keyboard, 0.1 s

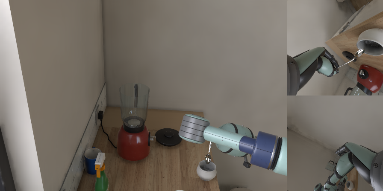R 828 478 1017, -97 -8 -24, -24 8 97, 96, tips 15 -12 123, 21 106 124, 4 106 125, -13 107 122. L 336 789 1064, -92 5 39, -36 -49 -79, 0, tips 15 -41 124, 23 -53 125, 6 -53 125, -10 -43 56. Camera 1876, 1 48 88, 100 -3 0

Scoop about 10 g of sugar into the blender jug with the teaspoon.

L> a1 f10 w1
